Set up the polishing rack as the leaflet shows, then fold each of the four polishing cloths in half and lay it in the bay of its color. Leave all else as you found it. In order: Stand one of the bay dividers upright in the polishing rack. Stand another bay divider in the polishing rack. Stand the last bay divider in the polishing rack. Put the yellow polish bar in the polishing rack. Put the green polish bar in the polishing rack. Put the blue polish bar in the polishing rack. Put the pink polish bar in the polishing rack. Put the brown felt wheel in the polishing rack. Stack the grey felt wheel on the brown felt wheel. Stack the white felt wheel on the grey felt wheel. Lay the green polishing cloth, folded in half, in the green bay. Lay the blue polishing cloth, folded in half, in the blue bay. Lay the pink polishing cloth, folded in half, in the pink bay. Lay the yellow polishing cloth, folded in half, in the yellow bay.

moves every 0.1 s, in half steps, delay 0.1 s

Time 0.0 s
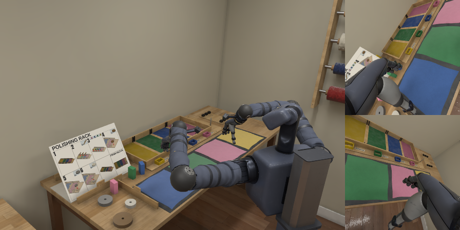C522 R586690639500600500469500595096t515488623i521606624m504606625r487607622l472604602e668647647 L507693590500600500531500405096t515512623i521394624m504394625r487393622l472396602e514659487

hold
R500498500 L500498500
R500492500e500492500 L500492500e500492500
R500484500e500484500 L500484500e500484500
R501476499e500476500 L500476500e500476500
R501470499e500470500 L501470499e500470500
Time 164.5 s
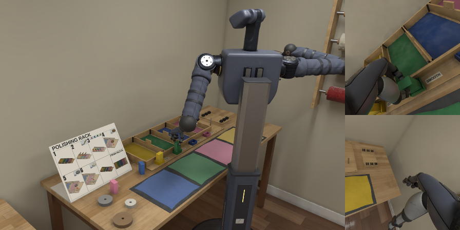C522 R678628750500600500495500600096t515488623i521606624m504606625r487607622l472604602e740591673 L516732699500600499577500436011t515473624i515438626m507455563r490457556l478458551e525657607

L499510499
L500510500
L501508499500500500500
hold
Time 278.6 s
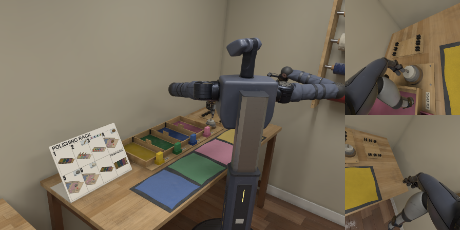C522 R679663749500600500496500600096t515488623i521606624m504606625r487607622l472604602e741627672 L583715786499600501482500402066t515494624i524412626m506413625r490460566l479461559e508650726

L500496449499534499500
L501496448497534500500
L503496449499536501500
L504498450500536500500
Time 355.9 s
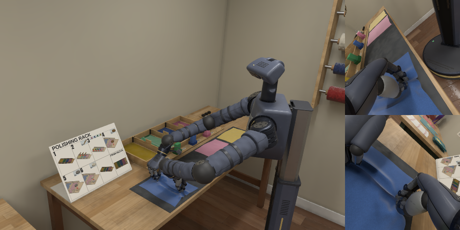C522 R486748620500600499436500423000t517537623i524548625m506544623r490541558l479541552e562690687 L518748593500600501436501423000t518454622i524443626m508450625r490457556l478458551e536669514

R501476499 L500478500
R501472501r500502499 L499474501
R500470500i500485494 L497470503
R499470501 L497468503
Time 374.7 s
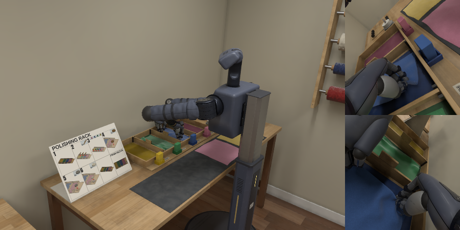C522 R489746769500600500436500423000t518536624i524547625m506543621r490542557l478541552e576685770 L520746743500600500436500423000t517454621i524442625m506450624r490458558l478459552e473666659

R500494500t497492501i501518502m501523505r500498505 L503494500t498520503i500492500m501483501r500502508l500502505
R501490501i499512498m500515502r500499503 L501490499l500501503
R501486501i500507498m500505500r500500502l500500502 L499486499t499506501m500496500l500500502e497484500
R501480501t500499500i500502499m500500499l500500502 L500482500t500501500
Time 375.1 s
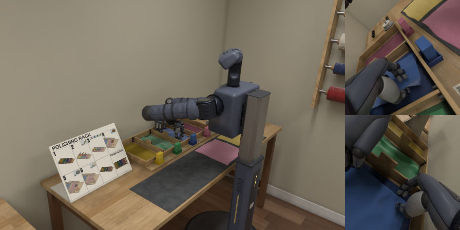C522 R489744770500600500436500423019t515529625i523563625m506565626r490540563l479539558e577685771 L520744743500600500436500423023t515472624i524435625m507434625r490460565l478461557e473665659

R501474499r500500502 L501476499t500499500m500501500r500500501
R501468499m500499500r500500502 L500470497l500500501
R499462499 L500462500
R497458500 L501456501
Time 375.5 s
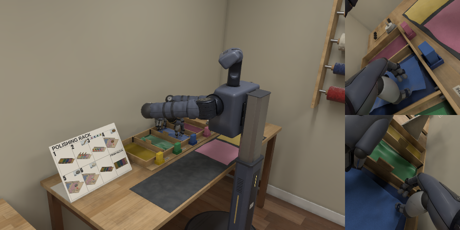C522 R489737769500600500436500423020t515529624i524565625m506565625r490540565l479539560e578683773 L520737743500600500436500423023t515472624i524434625m506434625r490460566l478460559e472660658

R500448503e504476520 L502446504l501500501
R503436505 L503436508
R505426510 L507428507e497456506
R508424512 L510422507
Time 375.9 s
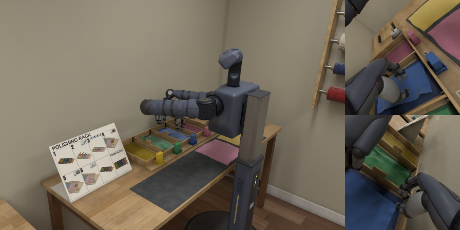C522 R489723771500600500436500423020t515529624i524565625m506564625r490540566l479539560e579677778 L521723744500600500436500423022t515472624i524434625m506434625r490460566l479460560e471653658

R509428511 L509426508
R510436509 L506438508
R505460507 L503462505
L501488501
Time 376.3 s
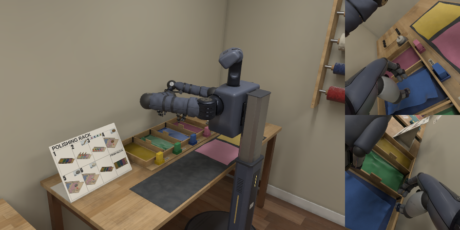C522 R491710773499600500436500423020t515529624i524565625m506564625r490540566l479539560e580671781 L522710746500600500436500423022t515472624i524434625m506434625r490460566l479460560e470646659

hold
hold
R501500499
B493500498
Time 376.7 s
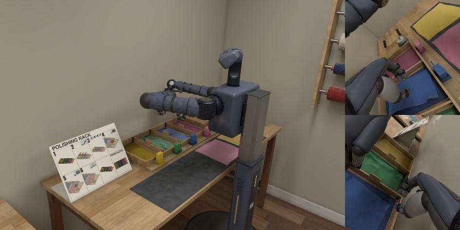C522 R491710773500600500436500423020t515529624i524565625m506564625r490540566l479539560e580671781 L522710746500600500436500423022t515472624i524434625m506434625r490460566l479460560e470646659

B482500495
B470500491
B459500488
B450501485
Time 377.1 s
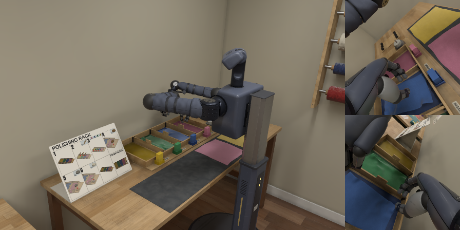C522 R502711768500600500434500425020t515529624i524565625m506564625r490540566l479539560e592671773 L533711740500600500434500425022t515472624i524434625m506434625r490460566l479460560e479646654

B443501483
B439501483
B437501483
B438501482
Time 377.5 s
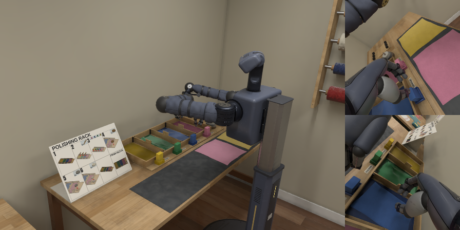C522 R525710756500600500430500428020t515529624i524565625m506564625r490540566l479539560e611671760 L554710727500600500430500428022t515472624i524434625m506434625r490460566l479460560e493646645

B442501483
B449501485
B458501488
B468500491
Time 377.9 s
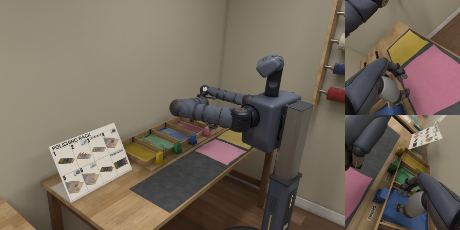C522 R550710741499600500427500432020t515529624i524565625m506564625r490540566l479539560e639671738 L578710710500600500427500432022t515472624i524434625m506434625r490460566l479460560e514646631

B479500495
hold
hold
hold
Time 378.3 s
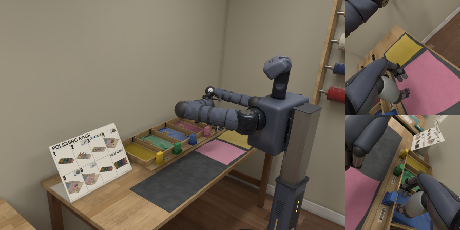C522 R554710738499600500426500433020t515529624i524565625m506564625r490540566l479539560e644671734 L582710706500600500426500433022t515472624i524434625m506434625r490460566l479460560e518646628

hold
hold
hold
hold
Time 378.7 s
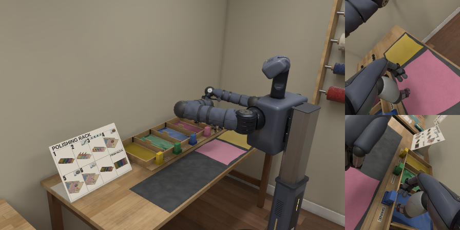C522 R554710738500600500426500433020t515529624i524565625m506564625r490540566l479539560e644671734 L581710707500600500426500433022t515472624i524434625m506434625r490460566l479460560e518646628

hold
R507506495t500496500i500504500m500504500 L507506498t500505500i500496500m500495500
R516510488500498500500t500487500i500512500m500513500 L518510492t500512500i500488500m500488500
R525514484i500512500 L530516487500498500500i500489500
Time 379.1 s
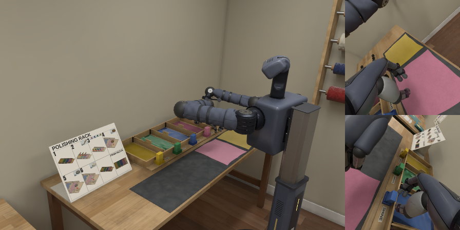C522 R555711737500600500426500432028t515525625i524569625m507569625r490540566l479539560e646673735 L583711707500600500426500433031t515476624i524430626m507430625r490460566l479460560e518647629

R530518484500498500500 L537520485500496500500
R533526484500498500500 L537524485
R530530481500498500500 L536526487500498500500
R530530478500496500500 L536528487
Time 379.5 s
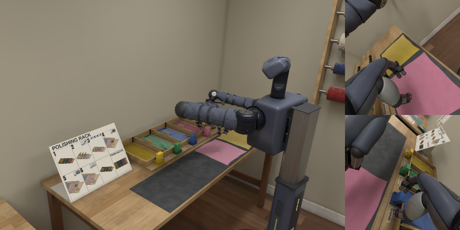C522 R562717734500600501427500431046t515516624i524577625m507577625r490540566l479539560e653678735 L591716703500600500428500431046t515484624i524423626m507423625r490460566l479460560e520648632

R530530478 L535528485500498500500
R526534480499498499500 L533530484500496500500e511514515
R523536483499498499500 L532532485e511516515
R522538485500496500500 L529536488500498500500e511526512
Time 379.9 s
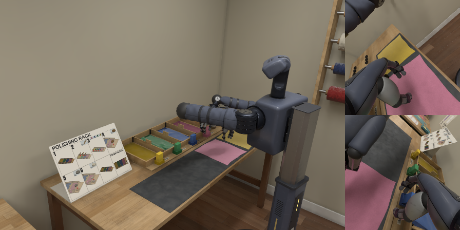C522 R567723730500600500429500430046t515516624i524577625m507577625r490540566l479539560e659681735 L598722701500600500429500430046t515484624i524423626m507423625r490460566l479460560e521650634

R519542488 L525540490500496500500e510534509
R516540488499498501500 L522542490e510536507
R515542489500496500500 L519544490500498500500e509538505
R512542492 L515542495e510538504
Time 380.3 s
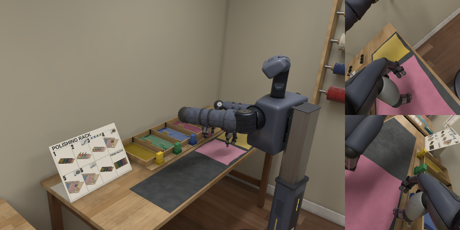C522 R572733727500600500431500428046t515516624i524577625m507577625r490540566l479539560e664687733 L604733698500600500431500428046t515484624i524423626m507423625r490460566l479460560e524659637

R511544494500498500500 L514544496500498500500e511538502
R510544495 L510546495501496501500e511536499
R504544496500498500500 L507546495
R503536497500496500500 L504536498501498499500
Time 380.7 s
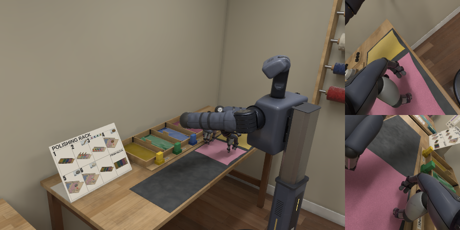C522 R574742726500600500431500427046t515516624i524577625m507577625r490540566l479539560e665689732 L606742697499600500432499427046t515484624i524423626m507423625r490460566l479460560e526666637

R500526500 L501526499
R500514500 L501514499
hold
hold
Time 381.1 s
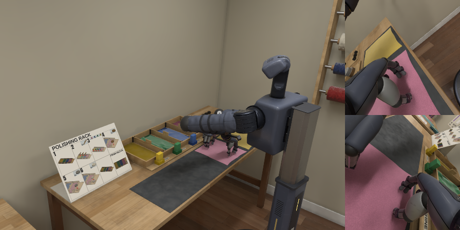C522 R574747725500600500433500426046t515516624i524577625m507577625r490540566l479539560e664692730 L606746697500600500432500426046t515484624i524423626m507423625r490460566l479460560e528670637

hold
R500500500 L500502500
R500504500 L500506500
R500508500 L500508500
R500508500 L500508500
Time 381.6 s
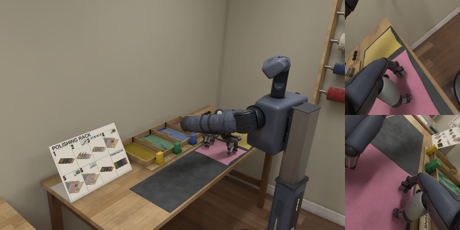C522 R574747726500600500433500426046t515516624i524577625m507577625r490540566l479539560e664692730 L606747697500600500432500426046t515484624i524423626m507423625r490460566l479460560e528671637

R500508500 L500508500
R500508500 L500508497
R500508500 L500508497
R500510500 L500510500
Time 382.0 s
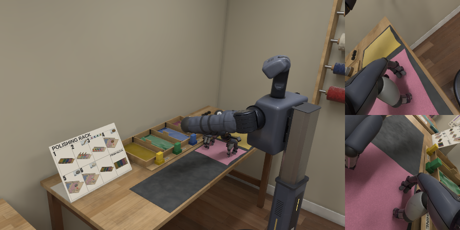C522 R574749726499600500433500426046t515516624i524577625m507577625r490540566l479539560e664692730 L606749697500600501432501426046t515484624i524423625m506422625r490460566l479460560e528672636

Rt500501500
hold
R501510501
Rt500502500 L499510499m500500501
Ri500501501 Lt501499501
Rm499501501
Rm499502501
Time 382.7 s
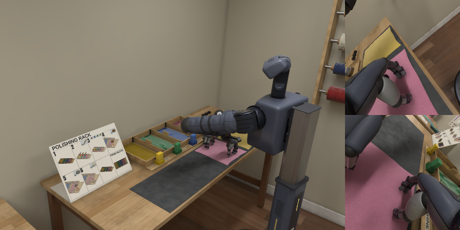C522 R574749725499600501433500426046t515515624i524577625m507577625r490540566l479539560e664692730 L607749697500600501432501426046t515485624i524423625m506423625r490460566l479460560e528672636

Rt500506500i500495500m500496500 Lt501494500i500505500m500505500
Ri500494500m500495500 L499510499
L499508499i500505500m500505500
Rt501508499i499495499m500498499 Lt500498500i500503500m500501500
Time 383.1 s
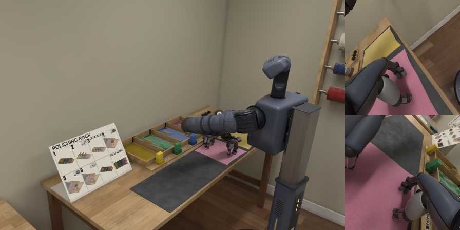C522 R574749725499600500432499426044t515515625i524576626m506573625r490540566l479539560e664692730 L607749697500600501432501426044t515484625i524427625m506424626r490460566l479460560e528672637

Rt502522495i499488497m500492497r500500498l500500498 Lt501485497i499506499m500507498r500500498l500500499
Rt503535490i498482495m500487495r500500497 Lt502472493i499512497m500514496r500500497l500500497
Rt503536488i498481495m500486495l501500497 Lt504461488i498517495m499518494
Rt502520493m500490497r500500497 Li498516496m499514496r500500497
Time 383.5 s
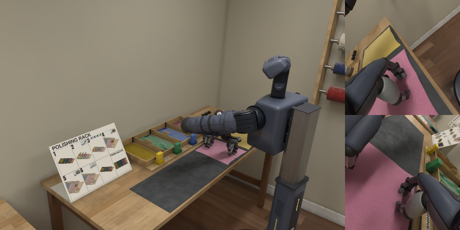C522 R574749725499600500433499426001t517546617i523562622m506561621r490540563l479539558e664693729 L607749697500600500432501426009t516460619i523436623m506437622r490460564l479460557e528673636

R503504503t498477507i501510503m500510504r500500502l500500502 Lt499517505i501492502m500492503r500500502l500500502
Rt498474509i502515504r500500502l500500502 Lt498528509i502485504m501487505r500500502l500500502
Rt498482507i502508503m500507504r500500504l500500503 Lt498518507i502491503m501494504r500500503l500501503
R500508500t500502501i501503502m500497501r500500501l500500501 L500508500t500497500i500500501m500504500r500499500l500501500
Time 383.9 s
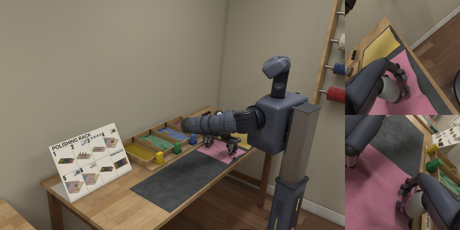C522 R574749726499600500432500426020t516531622i523565624m506568624r490540564l479539559e664693729 L607749697501600501432501426020t516468623i523435624m506432624r490460565l479460559e528672636

R500512500t501519496i499493499m500489498r500500498l500500498 Lt501482495i499509498m500511497r500500497l500500497
Rt503530488i498488496m499484494 Lt502475491i499511497m499514495l501500497
Rt502528489m499488495r500500497 Lt502482494i499510497m500508497r500500497l501499497
R503510503t498485504i501502501m500507503r500500502l500500502 L496508499t500497499i500507498m500502500r500500497l501499498
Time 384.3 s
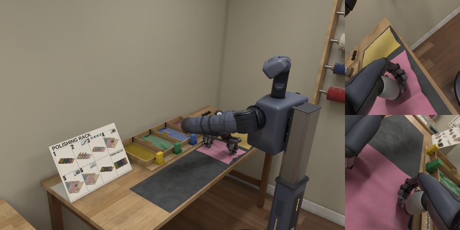C522 R573749725499600500433499426000t517550617i523561623m506555621r490540563l479539557e664693729 L607749697501600501432501426000t517451618i523439624m506444621r490460563l479461557e528673636

Ri502504503r500500502l500500502 Lt498521507i501496502m501491504r500500502l500500502
R499502501500500500500i502505503 L499500501500500500500i501495503r500501503l500500502
R499502499r500500502 Li501494503
Rt500495502i501505502r500500501 Li501494502r500500502l500500502
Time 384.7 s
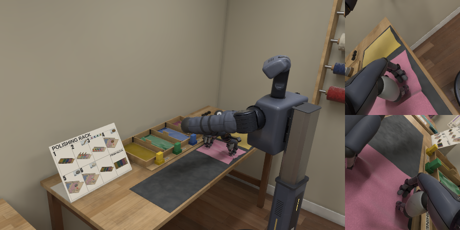C522 R573749725499600500433499426015t515533623i524562625m506564625r490540565l479539559e664693729 L607749698501600501432501426013t515466623i523439625m506437625r490460564l479461557e528673636

Rt500495502i501506502 L500504500t500505501i501493501
Lt500505501i501493501r500499501
Rt500495501 Li501493501l500500501
Rt500494501i500505501 Lt500506501i501494501
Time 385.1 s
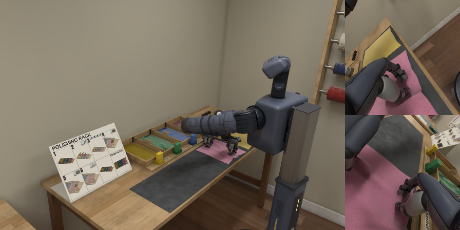C522 R573748725498600500433499426017t515531624i524563626m506565625r490540566l479539559e664693729 L607749698501600501432501426017t515468624i524437625m507436625r490460566l479461559e528673636

Li500494501
R501498501 L500496500t500506501
R501486501t500494500i501505500 L499486499t500507501
R501484501t500498500i500502500 L497486500t500502500i500499500
Rt500502499i500498499 L500492500t500498500i500504499
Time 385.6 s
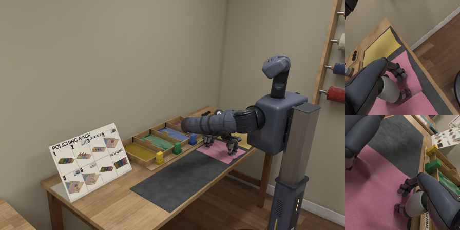C522 R573747725499600500433499426025t515526625i524568626m506565625r490540566l479539559e664692730 L607747698501600501432501426026t515474625i524431626m507436625r490460566l479461560e528671636

Rt500504499i499496499 L500498500i500505499
Lt500497500
Rt500502500
hold
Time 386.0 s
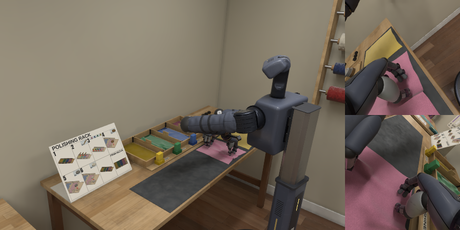C522 R573746725499600500433499426021t515529624i524565625m506565625r490540566l479539559e664692730 L607747698501600501432501426021t515472625i524435625m507436625r490460566l479461560e528671636

R501500501t500492500i500508500m500508500 Lt500507500i500493500m500493500
R505498507t500487500i500513500m500513500 L498496496t500513500i500487500m500487500
R509496511 L497494495
R511496512 L497496497
